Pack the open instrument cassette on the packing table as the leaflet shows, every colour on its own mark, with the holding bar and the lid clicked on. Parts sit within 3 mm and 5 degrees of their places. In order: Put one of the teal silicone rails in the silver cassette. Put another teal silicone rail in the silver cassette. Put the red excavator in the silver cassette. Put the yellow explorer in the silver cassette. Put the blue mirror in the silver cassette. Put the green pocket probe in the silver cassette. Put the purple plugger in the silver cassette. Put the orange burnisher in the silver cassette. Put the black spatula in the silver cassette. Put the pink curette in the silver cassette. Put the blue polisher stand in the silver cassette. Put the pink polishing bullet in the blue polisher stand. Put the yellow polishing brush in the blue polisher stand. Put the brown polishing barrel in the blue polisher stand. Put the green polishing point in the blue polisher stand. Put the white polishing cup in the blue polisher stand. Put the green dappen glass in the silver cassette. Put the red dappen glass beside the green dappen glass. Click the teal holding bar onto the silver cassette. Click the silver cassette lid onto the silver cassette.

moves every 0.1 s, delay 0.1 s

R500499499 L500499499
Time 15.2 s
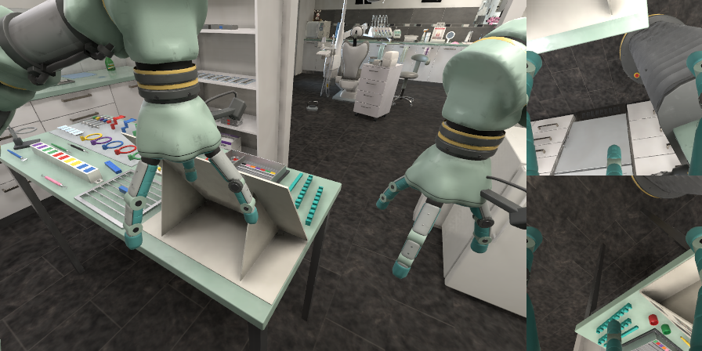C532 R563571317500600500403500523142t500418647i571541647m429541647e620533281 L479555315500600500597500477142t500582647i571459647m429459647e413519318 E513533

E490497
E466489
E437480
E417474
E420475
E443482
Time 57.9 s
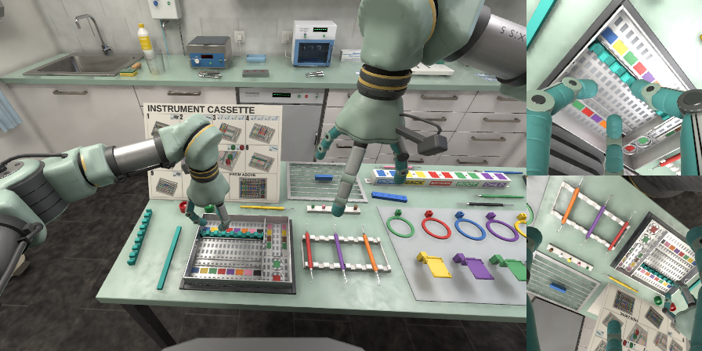C540 R539567328500600499400500501142t500418647i571541647m429541647e602529305 L468619348500600500532500595039t500528646i524486646m476486647e407564314 E500540

L464499499500522500500
L464498499500522500500
L464498500500522500500
L464498501500522500500
L464498501500522500500
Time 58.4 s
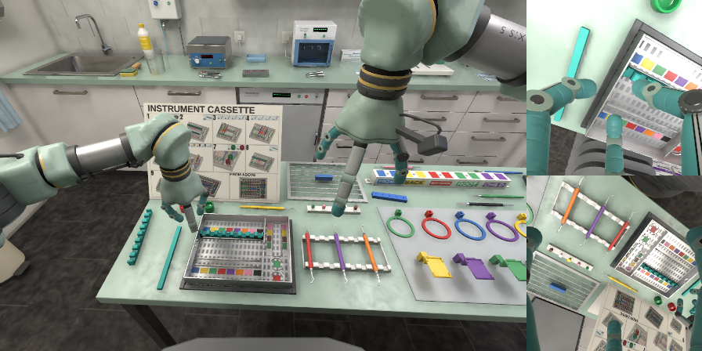C540 R539567328500600499400500501142t500418647i571541647m429541647e602529305 L453618349501600500561500579041t500529646i525486646m476486647e395560308 E500540

L463498501500522500500
L462497500500522500500
L462498499500522500500
L463498499500522501500
L465498500501522500500
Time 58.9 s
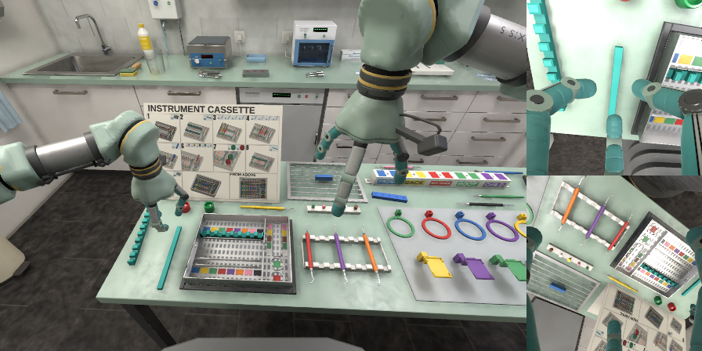C540 R539567328500600499400500501142t500418647i571541647m429541647e602529305 L439618350501600500582500558041t500529646i525486646m476486647e386557301 E500540

L466498501501522500500
L466499501500522500500
L467500500500522501500
L470504500500521501500
L473511500500518500500
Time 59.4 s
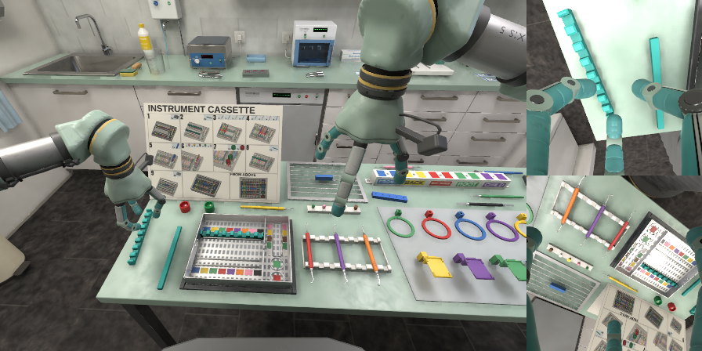C540 R536567328500600499400500500142t500418647i571541647m429541647e599529306 L422618350501600500596499529041t500529646i525486646m476486647e377554294 E500540

L481520499500513500500
L488526499
L495527499
L499522500
L501513500
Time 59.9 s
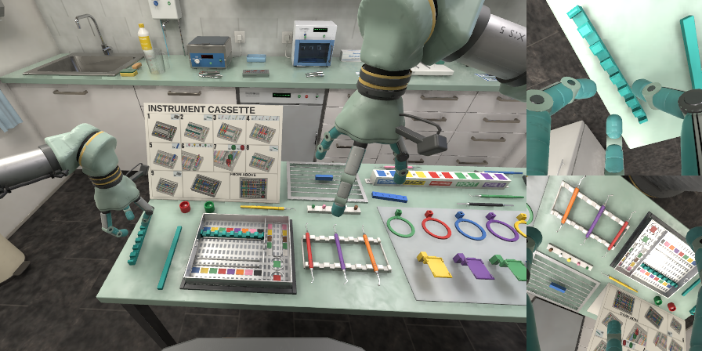C540 R536567328500600499400500500142t500418647i571541647m429541647e600529306 L412627350500600500600500509041t500529646i525486646m476486647e374557291 E500540

hold
L501500499
hold
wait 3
L502498499
hold
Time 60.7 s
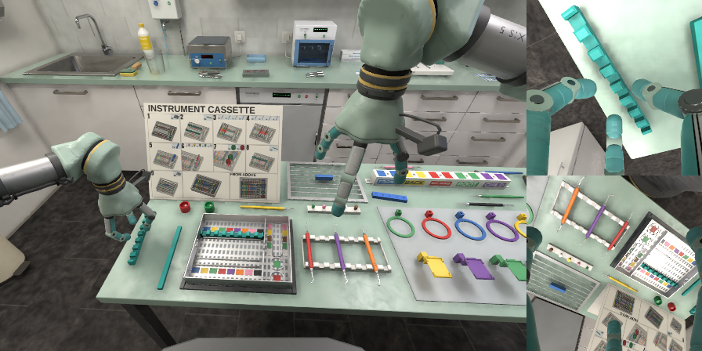C540 R536567328500600499400500500142t500418647i571541647m429541647e599529306 L412631350500600500600500509041t500529646i525486646m476486647e374559291 E500540

hold
L501501499
L501503499
L501507499
L501509500
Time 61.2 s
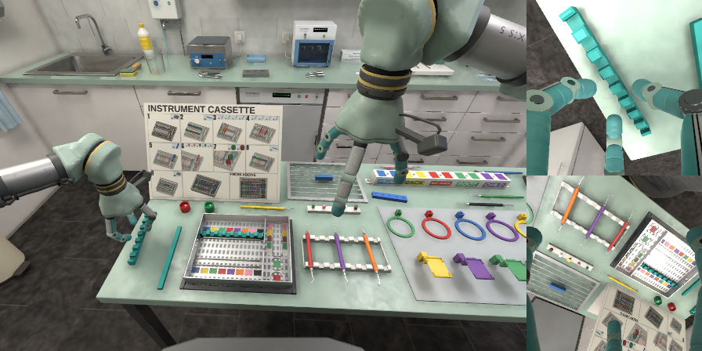C540 R536567328500600499400500500142t500418647i571541647m429541647e599529306 L412631350500600500600500509041t500529646i525486646m476486647e375560291 E500540

L501510500
L500509500
L500507499
L500505499
hold
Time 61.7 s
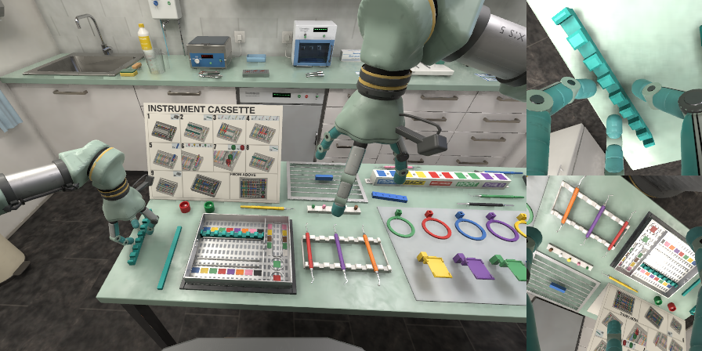C540 R536567328500600499400500500142t500418647i571541647m429541647e599529306 L412635351500600500600500509041t500529646i525486646m476486647e375562292 E500540

hold
hold
Lt500496500i497502500m504502500
hold
Lt500496500i497502500m504502500
Lt500496500i496502500m504503500
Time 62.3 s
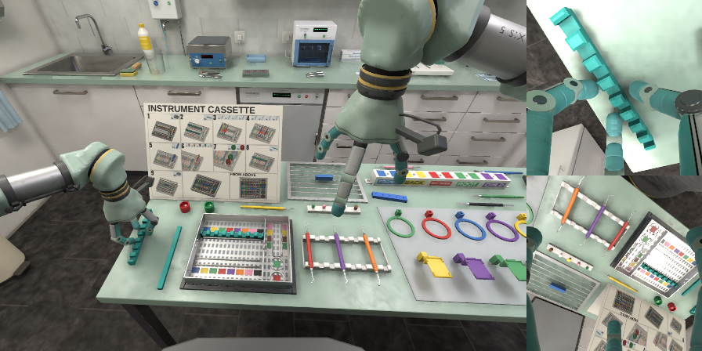C540 R536567328500600499400500500142t500418647i571541647m429541647e599529306 L412636351500600500600500509034t500525646i522487646m479488647e375562292 E500540

Lt500496500m504503500
Lt500496500i496502500m504502500
Lt500496500i496502500m505502500
Lt500496500i496502500m505502500
Lt500496500i496502500m505503500
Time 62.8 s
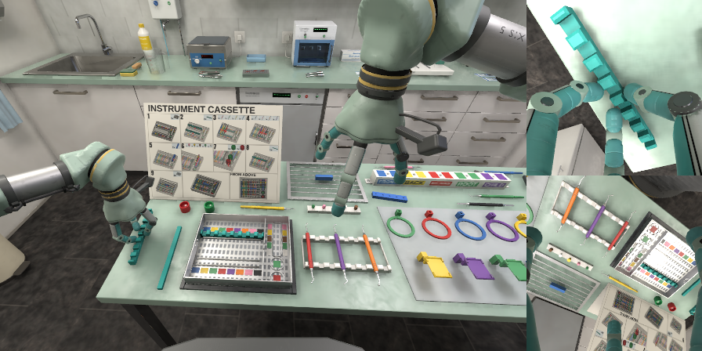C540 R536567328500600499400500500142t500418647i571541647m429541647e599529306 L412636351500600500600500509022t500519646i517490646m484490647e375562292 E500540

Lt500501500i496503500m505503500
Lt500501500i496503500m505504500
Li496503500m505504499
Li496503500m505504499
Li496503500m506504499
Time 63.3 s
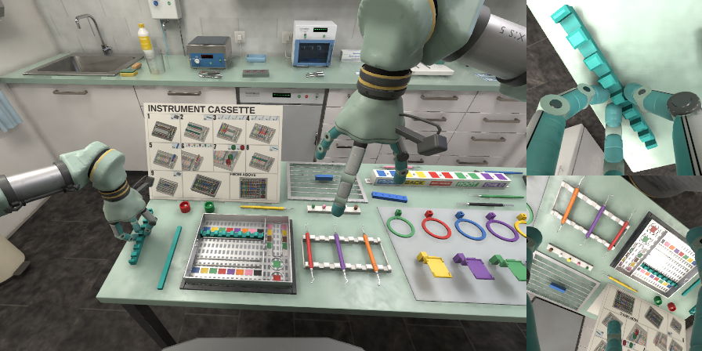C540 R536567328500600499400500500142t500418647i571541647m429541647e599529306 L412636351500600500600500509015t500520647i512493647m490493647e375562292 E500540

Li495503500
Lt500498499i499501499m502502498
L501498499t500492497i493504495m508506494
L501492500500499500500t500486494i486508491m515510490
L501482500500497500500t500482492i482511488m519512487
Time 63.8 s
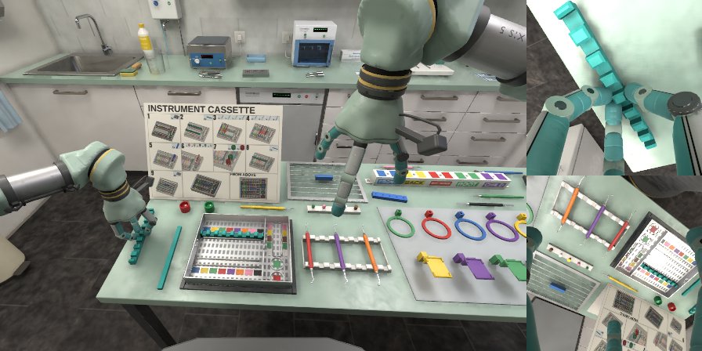C540 R536567328500600499400500500142t500418647i571541647m429541647e599529306 L412636351500600500600500509010t500520647i508494646m493495647e375562292 E500540

L504470499501495500500i485511490
L507462497501493500500m516513487
L514463494500489500500t500484492i486511490
L521471491500484500500m515514488
L529483489499480500500
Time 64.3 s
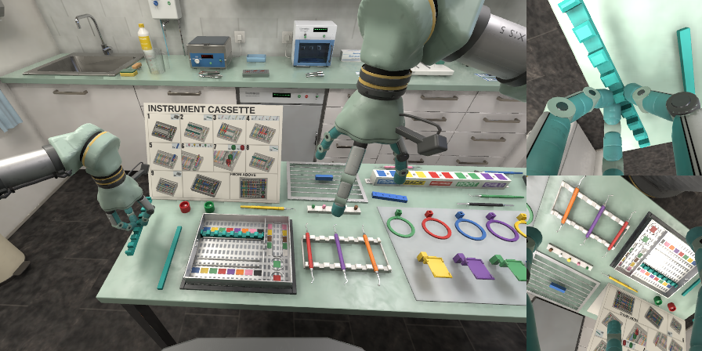C540 R536567328500600499400500500142t500418647i571541647m429541647e600529306 L415624350500600500598500519007t500519647i507495645m495495646e375557291 E500540

L534491488500478500500
L537496487500478500500e512509512
L538497486500478500500
L538497486500478500500i487511491m515515488
L538498486500477500500
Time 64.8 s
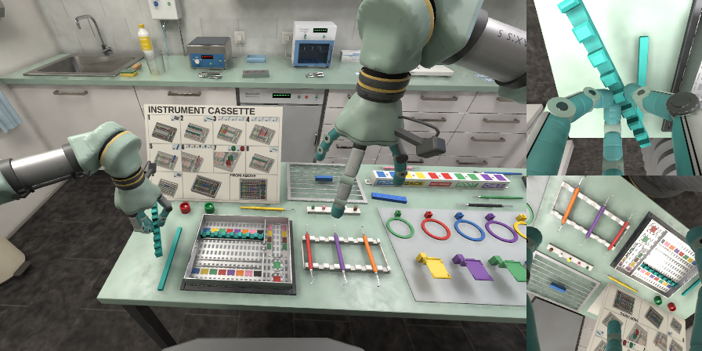C540 R539567328500600499400500501142t500418647i571541647m429541647e602529305 L432622346500600501588500548007t500519647i507495645m495495646e380559296 E500540

L538498485500477500500
L539497485500477500500
L538498485500477500500
L538499485500477500500t500483492i488512491m514516488
L538499486500477499500
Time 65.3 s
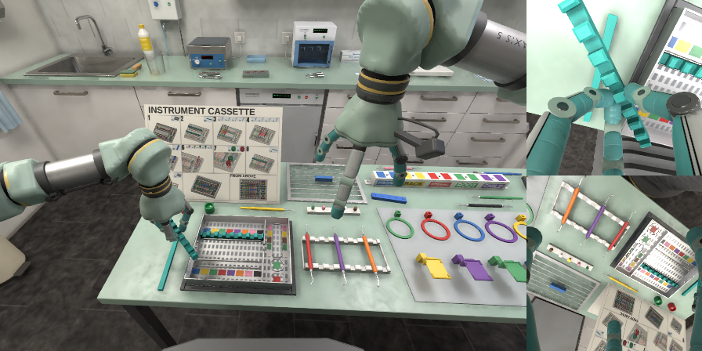C540 R539568328500600499400500501142t500418647i571541647m429541647e602530305 L448622340500600500567500574007t500519647i507495646m495495646e387562302 E500540

L537499485500477499500
L537499485500477499500
L536499486500477500500
L536499487500478500500
L536500487500478500500
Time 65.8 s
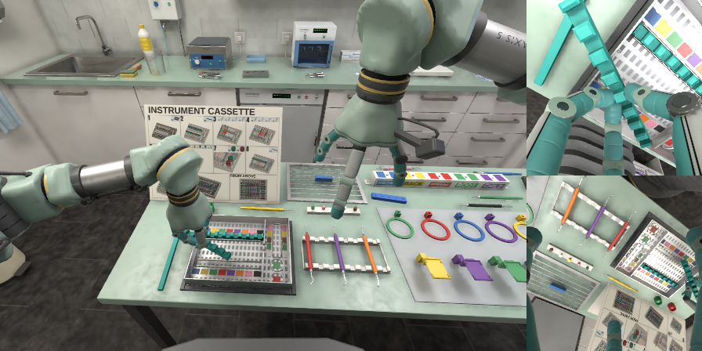C540 R539568328500600499400500501142t500418647i571541647m429541647e602530305 L463622334500600501538499592007t500519647i507496646m495495646e396567308 E500540

L534500487500478500500
L532502487500478500500t500482491i489511491m513516488
L527506489500482500500
L522510491500487500500
L514514494
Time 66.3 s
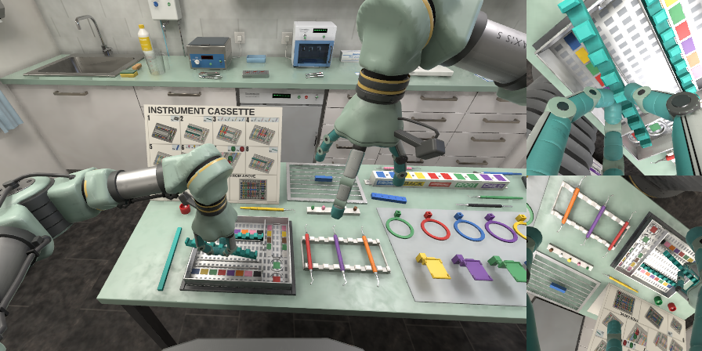C540 R539568328500600499400500501142t500418647i571541647m429541647e602530305 L476624329500600501509499600007t500519647i507496645m495495646e408572313 E500540

L507515496
L502511498i490511492m512517488
hold
hold
hold
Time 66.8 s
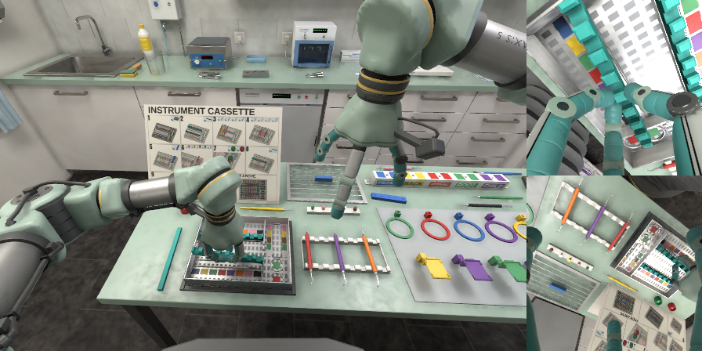C540 R539568328500600499400500501142t500418647i571541647m429541647e602530305 L479629328500600500505500600007t500520647i507496645m495496646e411576314 E500540

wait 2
L499499499i491511493
L498499499
hold
Lm511517489
hold
L500498499
hold
L500498499500499500500t500481490i492511493
hold
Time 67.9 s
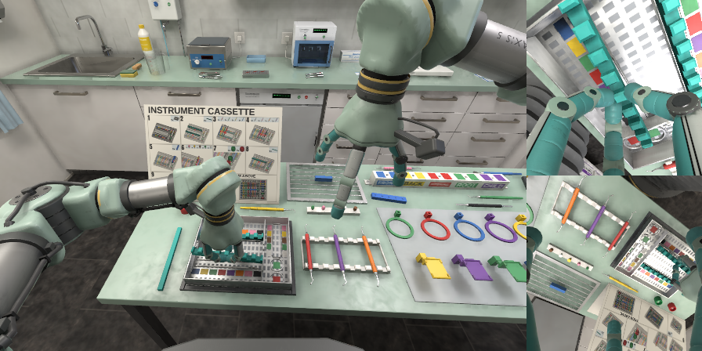C540 R539568328500600499400500501142t500418647i571541647m429541647e602530305 L479629328500600500505500600007t500520647i507496646m494496646e411576313 E500540

L499499499500497499500
L498499498500496499500
L498499498500495498500
L498498498500496499500
L498499499500496499500
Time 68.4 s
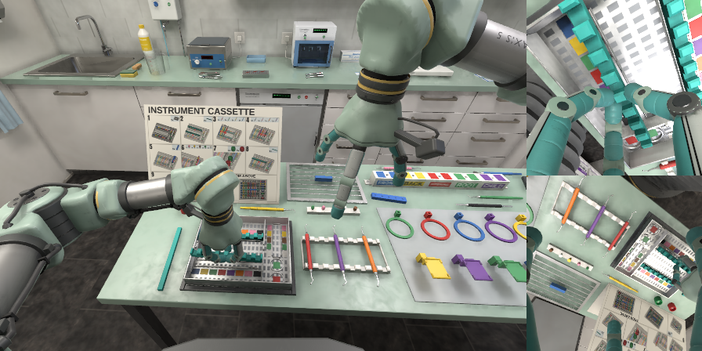C540 R539568328500600499400500501142t500418647i571541647m429541647e602530305 L479629328501600500501500600007t500520647i507496646m495496646e410577313 E500540

L499498499500497499500
Li493511494
L500498498
hold
hold
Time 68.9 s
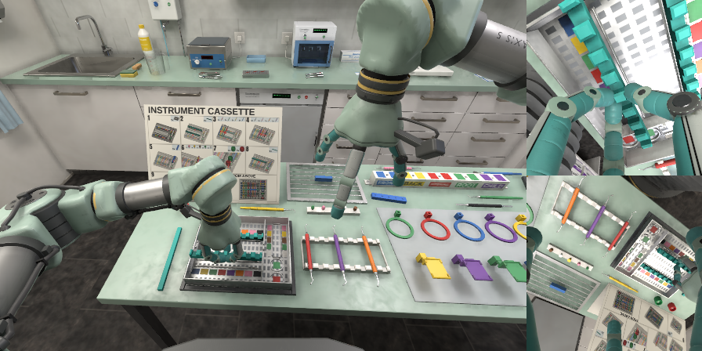C540 R539568328500600499400500501142t500418647i571541647m429541647e602530305 L478628328502600500497500600007t500520647i507496646m495496646e409578312 E500540

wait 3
L500500499
L500501499
L500502499i494512494
L500503499
L500503499
L500504499
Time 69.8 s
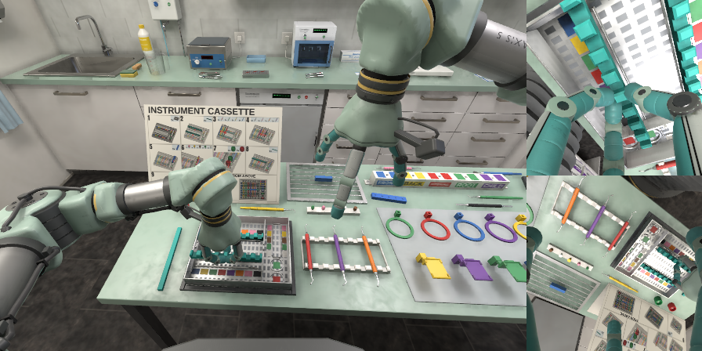C540 R539568328500600499400500501142t500418647i571541647m429541647e602530305 L478629328502600500497500600007t500520647i507496646m495496646e409578312 E500540

L499504500
L499504500
L500503499
L500502499
L500501498
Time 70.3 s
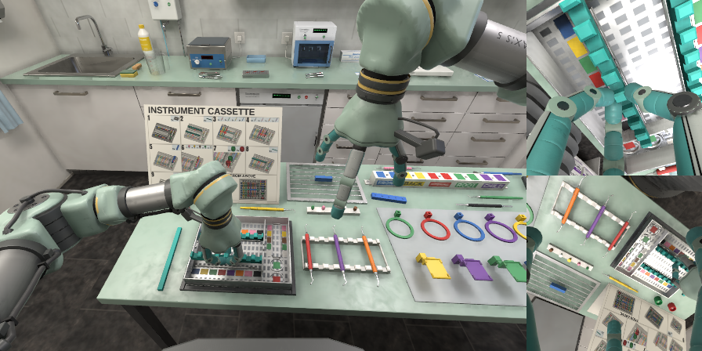C540 R539568328500600499400500501142t500418647i571541647m429541647e602530305 L478631328502600500497500600007t500520647i507496646m495496646e409580312 E500540

hold
L500500498
hold
hold
hold
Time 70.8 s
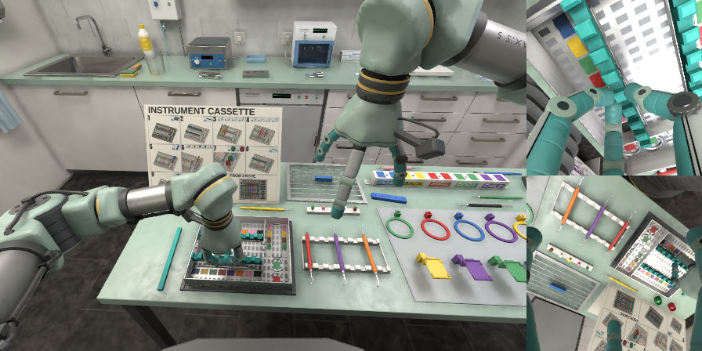C540 R539568328500600499400500501142t500418647i571541647m429541647e602530305 L478632328502600500497500600007t500520647i508496646m495496646e409580312 E500540

hold
Lt500480490m510516490
L500500499500499500500
L500501499
L500503499
L500504498501499500500
L499504498
L500504499
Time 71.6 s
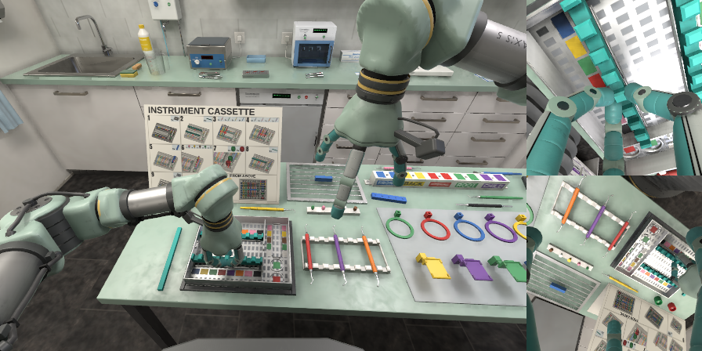C540 R539568328500600499400500501142t500418647i571541647m429541647e602530305 L479633328502600500496500600007t500520647i508496646m495496646e409581311 E500540

L500503499
L500503499
L499503499
L499503499
L499503499
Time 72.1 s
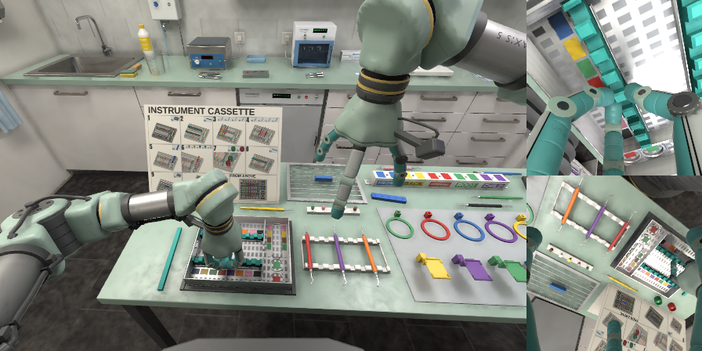C540 R539568328500600499400500501142t500418647i571541647m429541647e602530305 L479636328502600501495499600007t500520647i508496646m495496646e409582311 E500540

L500502499
L500501499
L500499499
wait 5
Lt500485492i494507495m509509493
Lt500495498i498503499m502504498
Lt500501500i501500500m499500500
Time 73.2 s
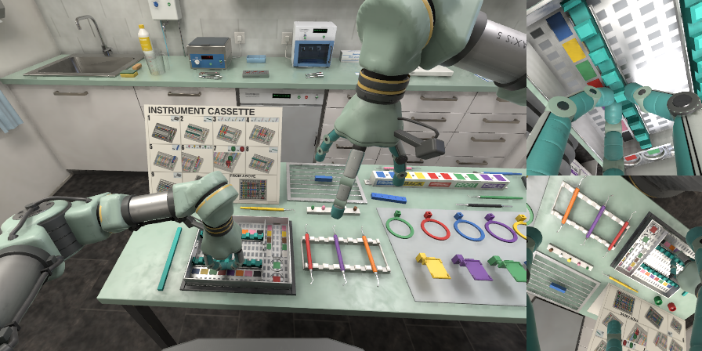C540 R539568328500600499400500501142t500418647i571541647m429541647e602530305 L478636328502600501495499600007t500520647i508496646m495496646e409583311 E500540

Lt500502500i502499500m498499500
Lt500503500i503499500m497498500
Lt500503500i504498500m496498500
Lt500509500i515492500m483491500
Lt500506500i513493501m482491500
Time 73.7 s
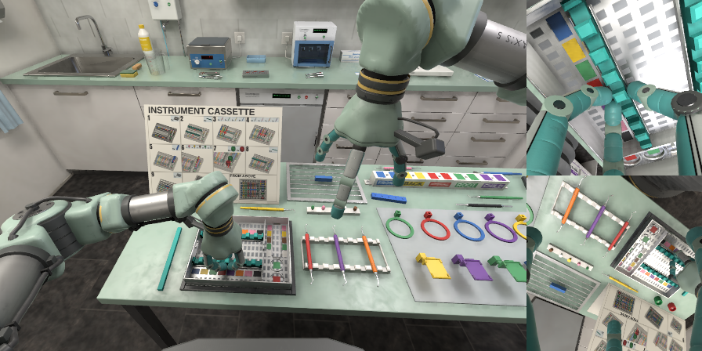C540 R539568328500600499400500501142t500418647i571541647m429541647e602530305 L478636328502600501495499600014t500524647i510494646m492494646e409583311 E500540

Lt500501500i509495501m484492500
Lt500496499m495498500
Li501499500m500501501
Lt500498500
Lm502501500
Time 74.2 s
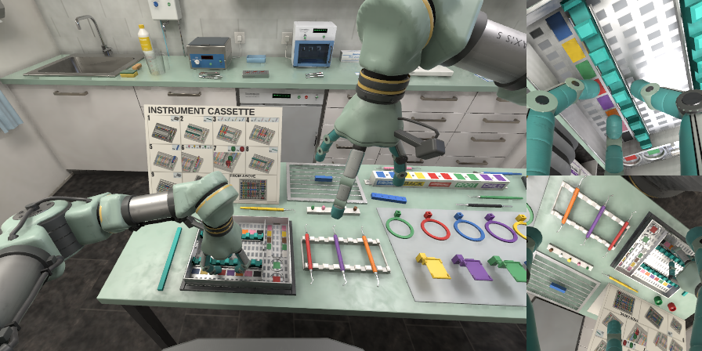C540 R539568328500600499400500501142t500418647i571541647m429541647e602530305 L478636328502600501495499600037t500526646i522487647m476486647e409583311 E500540

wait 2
R499502500t500502500i499500500m501500500 L499491499500501500500
R498506501t500505502i493496503m507496503 L499482500499502501500
R496512501t500503500i497499500m503499500 L497469502499504501500
R495517501500501500500t500508499i494496499m506496499 L496461504499506501500
R494522502t500509499i493496498m507496498 L491459506500510501500
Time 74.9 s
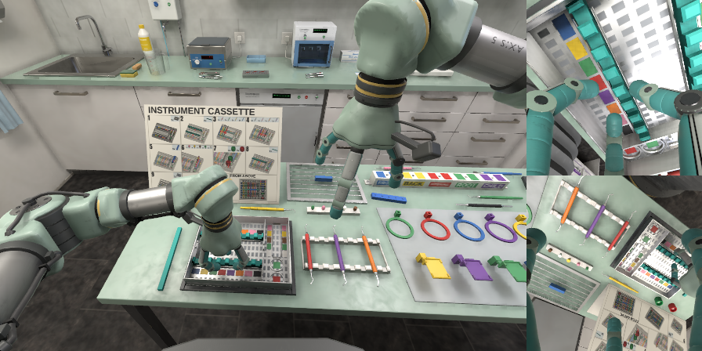C540 R539569328500600499400500501140t500421648i567539648m433539648e602531306 L478633328502600500497500600036t500526647i523487647m477487646e409580312 E500540

R494525504t500509499i492495499m508495499 L488464508500513501500
R493526505t500508500i491495500m509495500 L487474508500517501500
R493526506500501500500t500506500 L489483506500520501500
R493525506t500506500i490494500m510494500 L491489505500522500500
R494525505t500506500i490494500m510494500 L491491505500522500500
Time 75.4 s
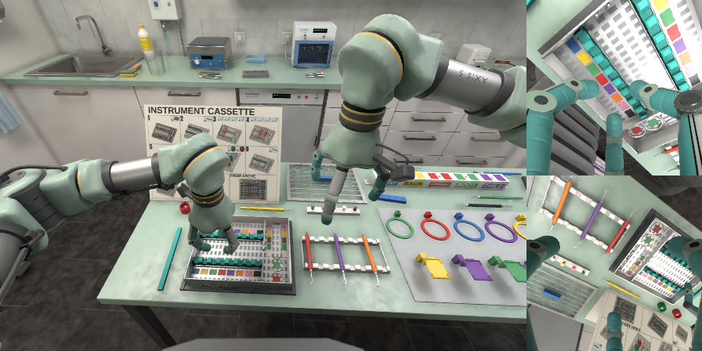C540 R536579330500600499400500502114t500434647i556532647m444532647e600538309 L474619331501600500514500599036t500526647i523487647m477487646e407567314 E500540

R494525505501501500500t500507500i490494500m510494500 L491492506500522500500
R494525505501501500500t500507500i490494500m510494500 L490492507500522500500
R494526504t500508500i490495500m510495500 L489492507500523500500
R494525504500501500500t500508500i494496500m506496500 L487492507500523500500
R494525503500501500500t500508500i491495500m509495500 L487491507500523500500
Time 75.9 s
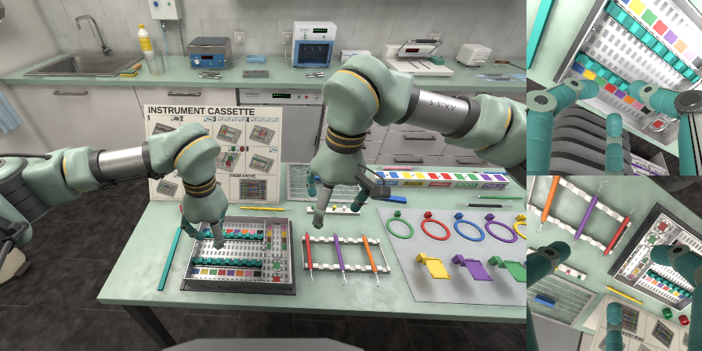C540 R533592333500600500400500503081t500446647i540523647m460523647e598546311 L470616335500600500548500588036t500526647i523487647m477487646e403562313 E500540

R495524504t500510500 L487491508500522500500
R495523504500501500500t500512500i489494500m511494500 L487492508500522500500
R495523503500501500500t500512500i494496500m506496500 L487492508500523500500
R495524503t500512500i495497500m505497500 L487493508500523500500
R496528501t500503500i496498499m504498499 L486492508500523500500
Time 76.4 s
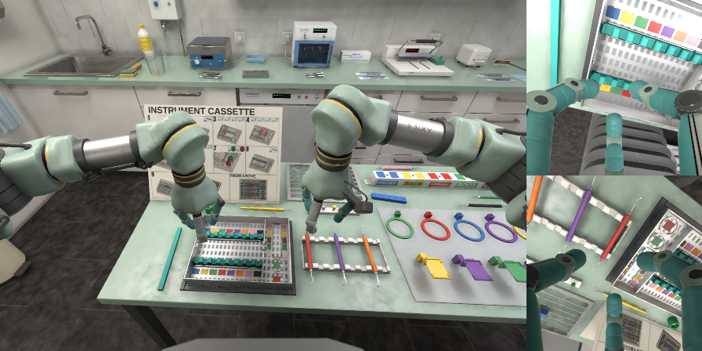C540 R531603335500600499400500505052t500462647i528516647m472516647e597553312 L465613338500600499574500567036t500526647i523487647m477487646e400556311 E500540

R496531501t500510497i484491494m516491494 L486492508500522500500
R497533501t500502499i497498499m503498499 L487492509501522500500
R498534500t500511497i490494496m510494496 L487492509501522500500
R499533500t500500502i506504503m494504503 L487492509500522499500
R499530499t500501500i499499500m501499500 L488493508500520500500
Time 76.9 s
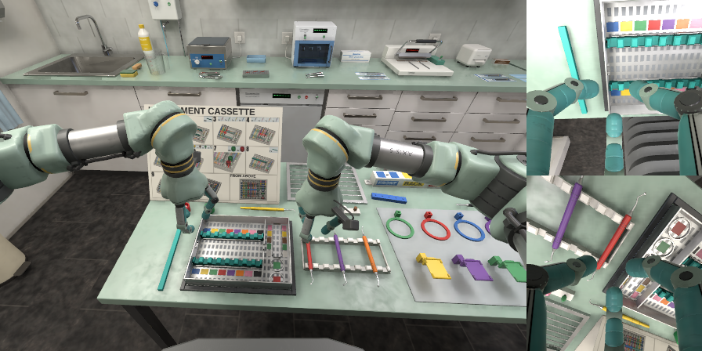C540 R530616336500600499400500505030t500473645i519511644m481511644e595562313 L459610342500600500592500539036t500526647i523487647m477487646e397551309 E500540

R499526499t500496502i507504503m493504503 L489494507500518500500
R499519498 L492495505500514500500
R500514498 L495496503500510500500e500501500
R500507498 L498497501
hold
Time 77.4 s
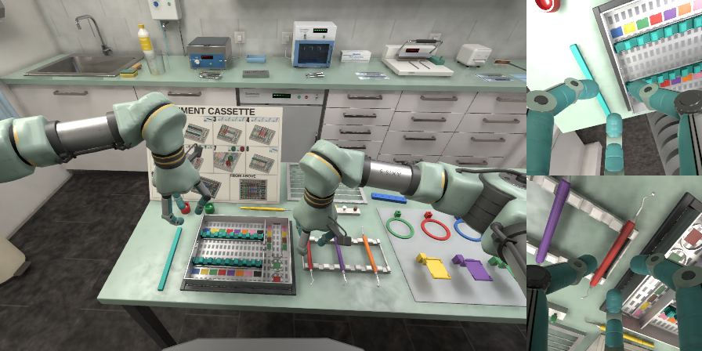C540 R529627336500600499400500505039t500472647i523514647m476514647e595569312 L455608346500600499599500515036t500526647i523487647m477487646e395548308 E500540

hold
L500499499
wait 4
R500498498 L501499498
hold
hold
hold
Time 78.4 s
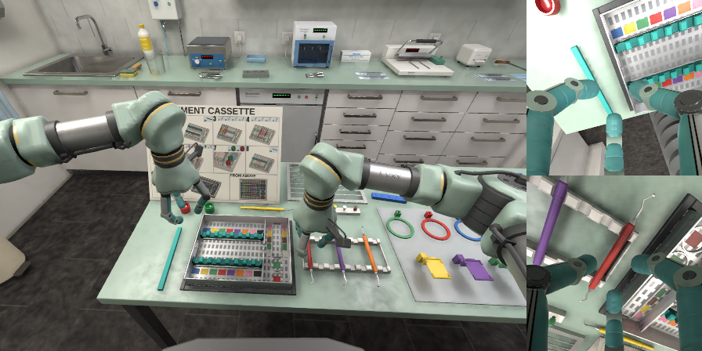C540 R529627336500600499400500505039t500472647i524514647m476514647e595569312 L455608346500600499599500513036t500526647i523487647m477487646e395548308 E500540

Rt500501500i499500500m501500500
R501499499
R501500499
R502502499501501500500t500504499i495497498m505497498
R502504498t500504500i497498500m503498500
R502506498t500505498i494496498m506496498
R502506498t500501501i500499501m500499501
R501506499t500504499i495497498m505497498
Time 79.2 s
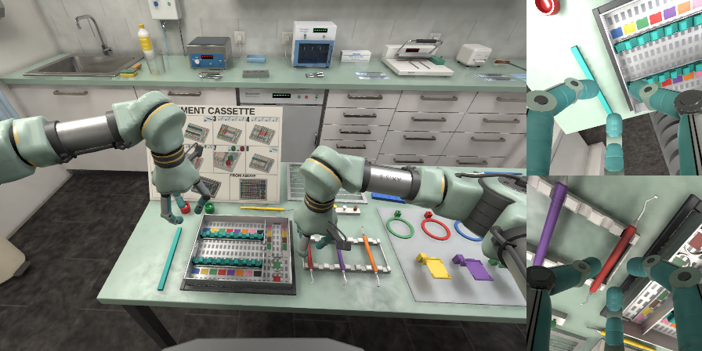C540 R530629336500600500400500506028t500477646i519511646m481511646e595570311 L455608346500600499599500513036t500526647i523487647m477487646e395548308 E500540

R501506499t500499500i500500501m500500501
R501506499t500500501i501501501m499501501
R501506499t500499501
R501506499
R501506499
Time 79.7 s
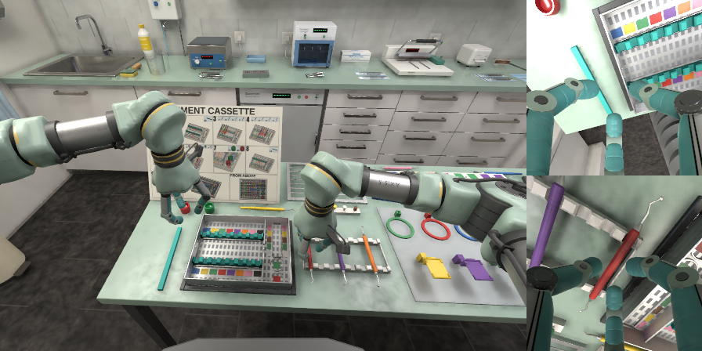C540 R530632336500600500400500506028t500478647i519511647m481511647e596572311 L455608346500600499599500513036t500526647i523487647m477487646e395548308 E500540

R501506499
R501505499
R500504499
R500503498
hold
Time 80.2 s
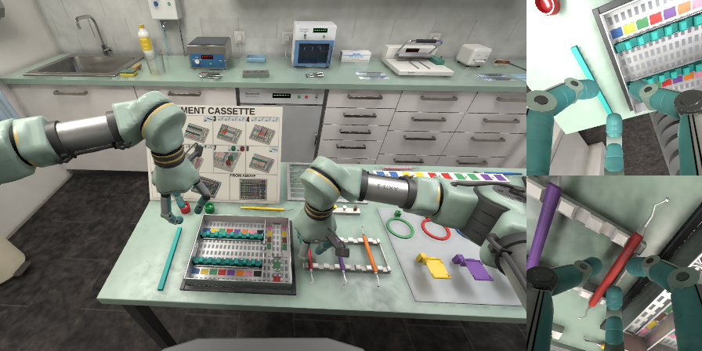C540 R530635336500600500400500506028t500478647i519511647m481511647e596574310 L455608346500600499599500513036t500526647i523487647m477487646e395548308 E500540

hold
hold
Rt500505500i496498500m504498500
Ri496497500m504497500
Rt500505500i495497500m505497500
Rt500505500i495497500m505497500
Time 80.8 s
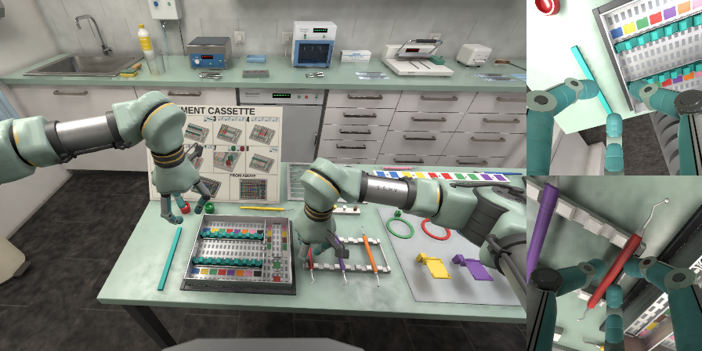C540 R530635336500600500400500506022t500481647i517510647m483510647e596575310 L455608346500600499599500513036t500526647i523487647m477487646e395548308 E500540

Rt500505500i495497500m505497500
Rt500505500i495497500m505497500
Rt500505500i494496499m506496499
Rt500501500i494496499m506496499
Rt500500499i494495499m507495499
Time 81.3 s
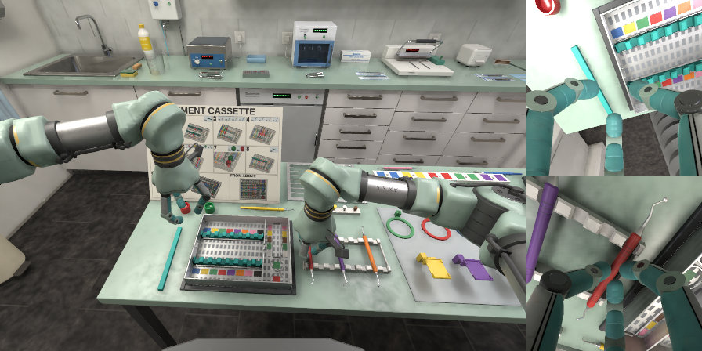C540 R527635336500600500400500505010t500487648i511508648m489508648e593575311 L452608345500600499599500514036t500526647i523487647m477487646e393549307 E500540

Ri493495499
Rt500503499i496496498m503496498
Rt500508497i492494494m508494494
Ri492494494m508494494
Rt500508497i493494495
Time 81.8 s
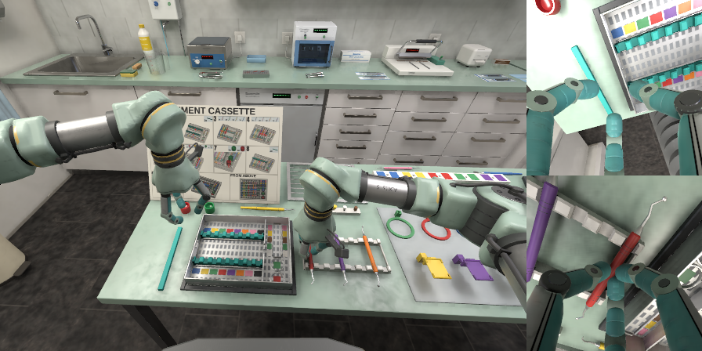C540 R527635336500600500400500505004t500488647i507506647m493506647e593575311 L452608345500600499599500514036t500526647i523487647m477487646e393549307 E500540

Rm507494496
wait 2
R501500499e499497501
Re499488503
Re499478505
Re499472506
Re496471507
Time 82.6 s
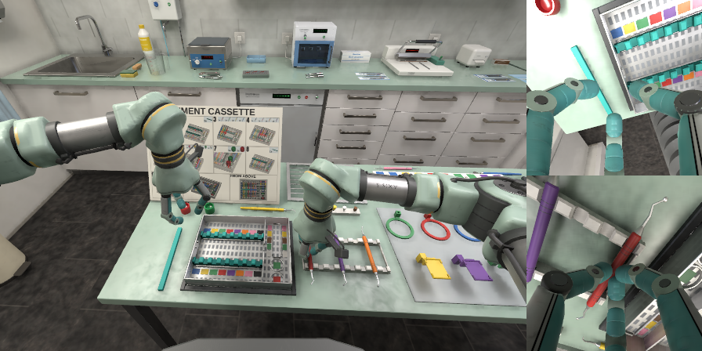C541 R529637335500600500400500505003t500489647i506506647m494506647e595573311 L454610345500600499599500514036t500526647i523487647m477487646e395551307 E500540

R501499499e496472506
R501495499
R501489499
R499480499
R495473498
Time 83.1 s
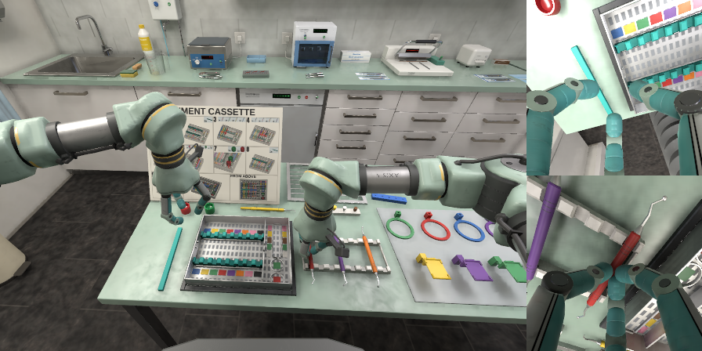C540 R529634337500600500400500506003t500489647i506506647m494506647e593562314 L453609347500600499599500513036t500526647i523487647m477487646e394549309 E500540

R483475499
R472482500e474489512
R462491502
R458496503
R457498502
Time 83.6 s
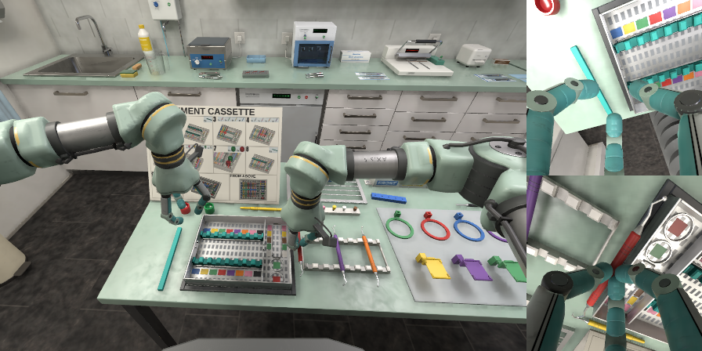C541 R520628336500600500400500505003t500489647i506506647m494506647e588558316 L454610345500600499599500514036t500526647i523487647m477487646e394551307 E500540

R458497501
R459496500
R459497500
R458498500
R458499501
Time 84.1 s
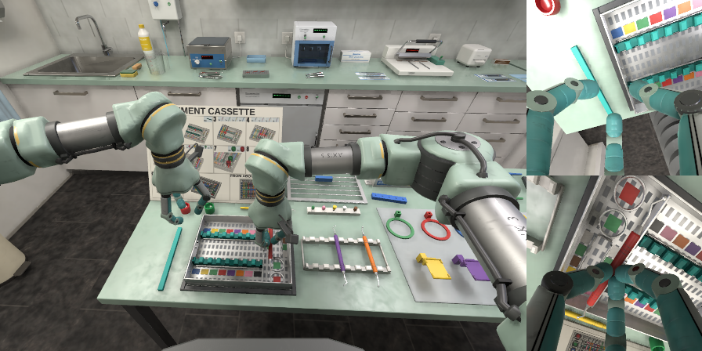C540 R500626337501600500400501505003t500489647i506506647m494506647e569556321 L452608345500600499599500514036t500526647i523487647m477487646e393549307 E500540

R458499502
R458499502
R457499501
R457500499
R465505499
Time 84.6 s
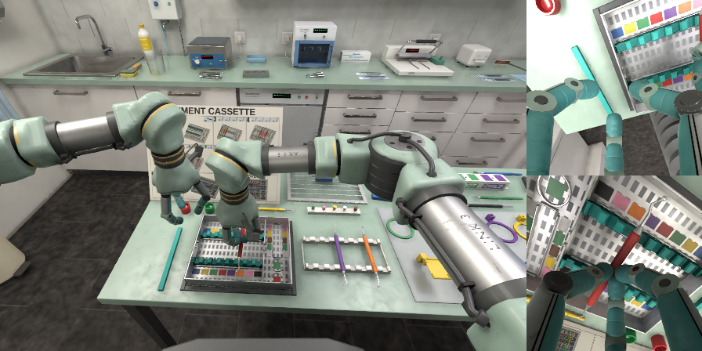C540 R482626338501600500400501505003t500489647i506506647m494506647e551557323 L452608345500600499599500514036t500526647i523487647m477487646e393549307 E500540

R474511500
R487514500
R494513500e491506498
R499508499 L502499499500501500500
Lt500501500
